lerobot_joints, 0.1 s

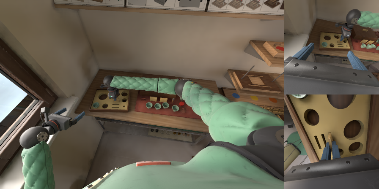R joints 54 17 -81 85 55 -85 -9, 732 80 79, 0 0 -100, 97 -24 0, 7. L joints -20 12 15 141 43 -67 -23, 532 297 286, 78 -37 -50, -43 -90 0, 110. Torso joints 914. Base. Head -13 52. Camera 134 -15 865, 59 -14 -79, -22 -97 0
{"right_j1.pos": 53.8, "right_j2.pos": 16.9, "right_j3.pos": -80.6, "right_j4.pos": 84.9, "right_j5.pos": 55.5, "right_j6.pos": -84.6, "right_j7.pos": -9.3, "right_grip.pos": 6, "left_j1.pos": -20.1, "left_j2.pos": 11.8, "left_j3.pos": 14.7, "left_j4.pos": 141.1, "left_j5.pos": 42.7, "left_j6.pos": -66.9, "left_j7.pos": -23.4, "left_grip.pos": 100, "t1.pos": 913.7, "forward.pos": 0.0, "left.pos": 0.0, "turn_left.pos": 0.0, "pan.pos": -12.9, "tilt.pos": 52.1}

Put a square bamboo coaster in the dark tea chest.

{"right_j1.pos": 53.5, "right_j2.pos": 16.8, "right_j3.pos": -80.7, "right_j4.pos": 84.6, "right_j5.pos": 55.2, "right_j6.pos": -84.3, "right_j7.pos": -9.4, "right_grip.pos": 4, "left_j1.pos": -20.1, "left_j2.pos": 11.8, "left_j3.pos": 14.8, "left_j4.pos": 141.1, "left_j5.pos": 42.8, "left_j6.pos": -66.9, "left_j7.pos": -23.4, "left_grip.pos": 100, "t1.pos": 913.7, "forward.pos": 0.0, "left.pos": 0.1, "turn_left.pos": 0.0, "pan.pos": -12.8, "tilt.pos": 52.0}
